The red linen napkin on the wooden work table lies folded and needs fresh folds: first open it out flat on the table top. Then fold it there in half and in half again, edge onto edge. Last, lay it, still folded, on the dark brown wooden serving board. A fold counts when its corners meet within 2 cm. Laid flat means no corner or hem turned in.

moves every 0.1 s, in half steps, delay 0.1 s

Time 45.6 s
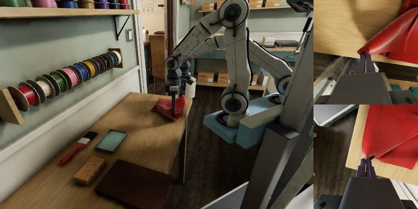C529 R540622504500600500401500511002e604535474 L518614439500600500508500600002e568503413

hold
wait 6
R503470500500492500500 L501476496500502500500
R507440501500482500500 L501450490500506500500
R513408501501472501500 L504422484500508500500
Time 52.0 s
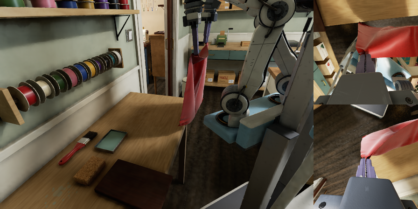C529 R568541497496600503423499436002e627513466 L541540422513599492535503594002e595503400

R497546503 L501538496498496490500
R496548501497500497500 L500540497501496490500
R496548501497500497500 L497540497501496490500
R497546503496500496500 L496538499501496493500
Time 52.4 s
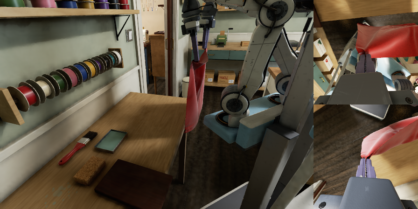C529 R567548498498600501423499436002e629512465 L541546422519598492533501594002e595503400

R497532503 L497526500
hold
hold
hold
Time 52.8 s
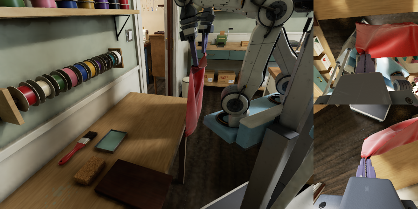C529 R567554498500600500423500436002e629512465 L541551422521597492531500595002e594503401

hold
hold
hold
hold
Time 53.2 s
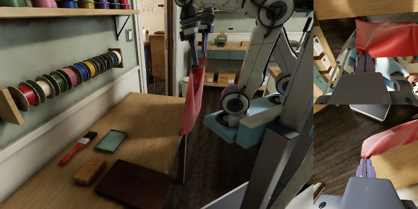C529 R567554498500600500423500436002e629512465 L541551422521597492532500595002e594503401

hold
hold
hold
hold
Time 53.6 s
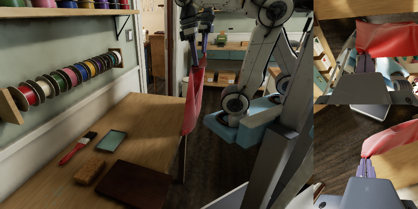C529 R567554498500600500423500436002e629512465 L541551422521597492532500595002e594503401

hold
hold
hold
hold
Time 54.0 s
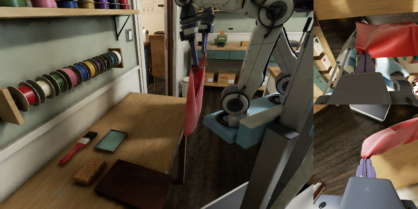C529 R567554498500600500423500436002e629512465 L541551422521597492532500595002e594503401

hold
hold
hold
hold
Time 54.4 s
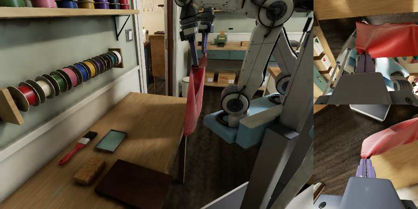C529 R567554498500600500423500436002e629512465 L541551422521597492532500595002e594503401

hold
hold
hold
hold
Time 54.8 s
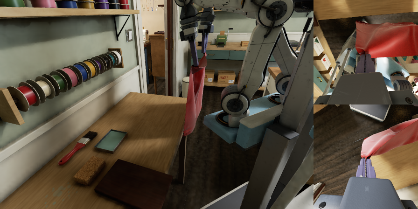C529 R567554498500600500423500436002e629512465 L541551422521597492532500595002e594503401

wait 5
R475504509504500504500 L472502506502494507500
R448508516506498508500 L442504514504488515500
R423514525507498513500 L414508520506482525500
R411516528509498517500 L404510521506478528500
R407520530509498520500 L399516524506476528500
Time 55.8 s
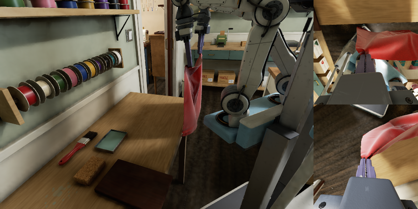C529 R558555501495600503424498436002e621517468 L530551424512599496524501597002e590502403

R404526530510498521500 L396522527506476523500
R403534531510498521500 L394530529503476514500
R402540533510498524500 L394538529502474507500
R402546533512498525500 L396546530500474503500
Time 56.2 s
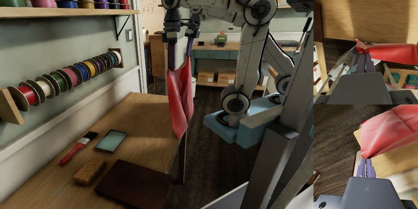C529 R543559506484598508425493434002e615522470 L514555429501600500511500599002e582502406

R404550533512498525500 L397550531500474503500
R409556531512498525500 L401556530500476503500
R411562531510498524500 L404562530501476501500
R414568528510498521500 L410568527501478501500
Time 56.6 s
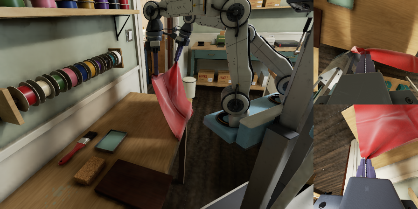C529 R524570513468594515427486433002e608529473 L494565435500600500494500600002e561504413

R416572527510498521500 L413574527501478501500
R420576525509498520500 L417578525500478500500
R424578524509498520500 L420580525499478501500
R430580524509498520500 L424582524500480503500
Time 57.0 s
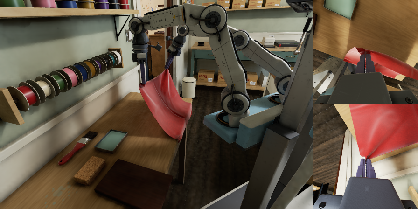C529 R509583518457588520430482431002e602537475 L478578440501600500480500598002e546510418

R434580522509498520500 L430584521503482506500
R441578521509498517500 L437586519503486508500
R445580519509498517500 L439586519503488508500
R449580518509498517500 L442588519503490508500
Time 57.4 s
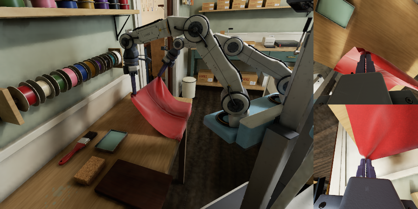C529 R498597521448582524433478429002e597545476 L466593444498600501470499595002e535517421

R451580516507498515500 L444586518503488508500
R452576515507500515500 L447584518503488508500
R455570515507500515500 L451580516504490510500
R462562513507500515500 L458572515506492511500
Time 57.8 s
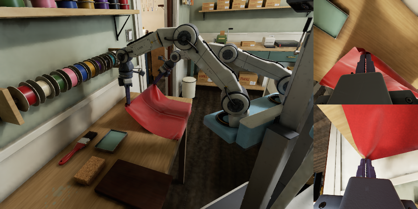C529 R490610524441576527436476427002e594552477 L457607447494600502464496593002e528523424

R468554513507498515500 L463562512504494513500
R470550510507498515500 L468556510506496514500
R473548510506498514500 L469554512504496515500
R473546510506500514500 L470554510504496515500
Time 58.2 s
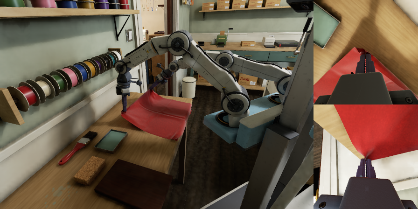C529 R484620526434569529439473426002e591561479 L450619449487599505461491591002e523528425

R475546509506500514500 L470554510504496515500
R475546509507500515500 L469554509506496514500
R476544507507498513500 L470550510506496514500
R483530506 L480534506
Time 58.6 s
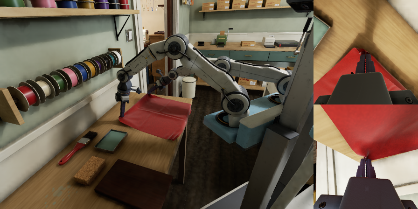C529 R479628528429562532441471425002e589569479 L445629451478597507460484590002e520532426

hold
R499502501500500503500
L500500500
hold
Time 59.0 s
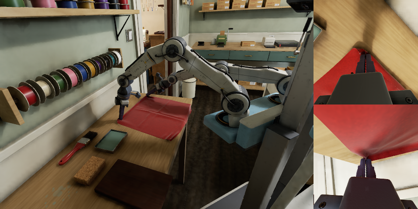C529 R477632529426559532443470424002e589574480 L442633452474596509459481589002e518534427

hold
hold
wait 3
R500500500500500500522 L500500500500500500520
hold
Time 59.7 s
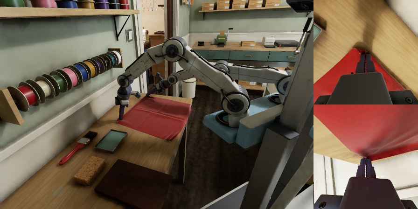C529 R477632529426559532443470424010e589574480 L442633452474596509459481589021e518534427

hold
hold
L489500500500502506500
L466500501503504514500
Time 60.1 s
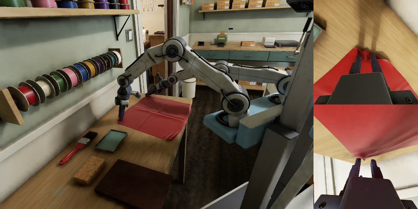C529 R477632529426559532443470424024e589574480 L442633452474596509459481589022e518534427

R510490496499500496506 L456486502502512518500
R525474488496502490500 L459462505497522520500
R544456481493502485500 L479446519493532516500
R556448476490502482500 L502448541490538510500
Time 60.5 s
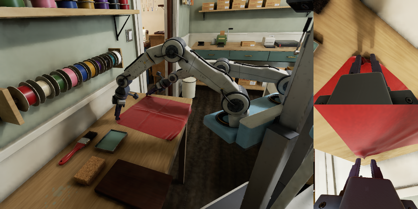C529 R481629527429563532441471425029e590566479 L435628453464593512473478594022e519533426

R566450475487504476500 L524462565490542504500
R573458476483506472500 L537474583489544500500
R577466478478510468500 L544484590489544500500
R580474477477512466500 L547488595487546499500
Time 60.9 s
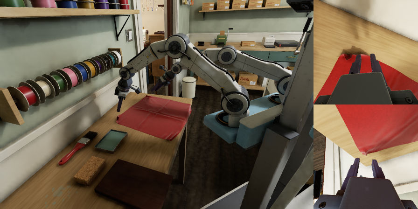C529 R491621523438574528435473428030e594553477 L439623464466593514495483598022e522531429

R582478479475514465500 L547488595490546499500
R582480479475512465500 L545488591490544499500
R583484480475512465500 L538490579493536499500
R585488479477512466500 L529494556494524497500
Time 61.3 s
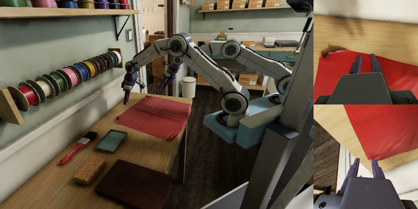C529 R505617519457588520425478438030e597545477 L448621481470594517522490597022e525531436

R590498476480514466500 L516496532
R601506473480516466500
R610516470482518466500
R614522468482520466500
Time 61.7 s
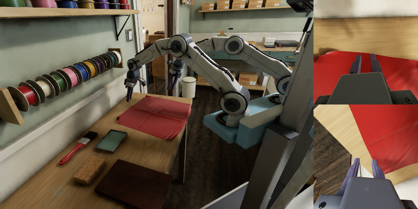C529 R522617515477597511416486447030e601541477 L451620486473595517529491595022e526532440

R610526470484518468500
R603526471484516471500 L500500500
R583520477487512476500
R555514484491508486500
